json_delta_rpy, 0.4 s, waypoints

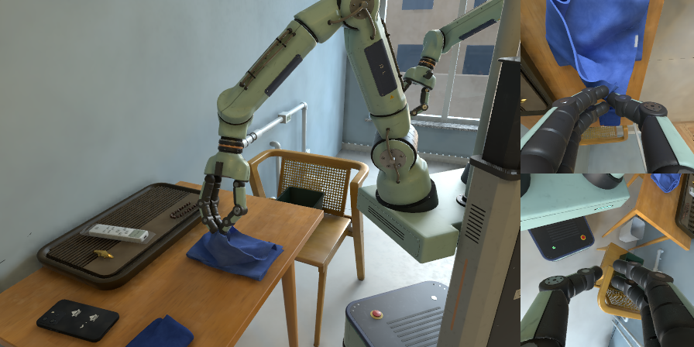R 380 -45 993, -12 49 -86, 45 80 39, 16, tips 0 -19 176, 15 19 178, -15 19 178. L 9 741 899, -27 27 -93, -71 -71 0, 0, tips 0 11 177, 15 -6 179, -15 -8 178. Camera -782 873 1384, 87 -26 -41, -30 -95 -4

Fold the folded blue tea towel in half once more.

{"right": {"position": {"x": 0.1, "y": 0.1, "z": -0.1}, "thumb": {"thumb_x": 0.0, "thumb_y": 0.0, "thumb_z": 0.1}, "index": {"index_x": 0.0, "index_y": -0.1, "index_z": 0.0}, "middle": {"middle_x": 0.0, "middle_y": -0.1, "middle_z": -0.1}}, "left": {"position": {"x": -3.6, "y": 5.6, "z": -0.6}, "rotation": {"roll": 0.1, "pitch": 0.0, "yaw": 0.0}, "thumb": {"thumb_x": 0.0, "thumb_y": -10.9, "thumb_z": -4.6}, "index": {"index_x": 0.0, "index_y": 10.2, "index_z": -4.7}, "middle": {"middle_x": 0.0, "middle_y": 6.4, "middle_z": -2.3}}}
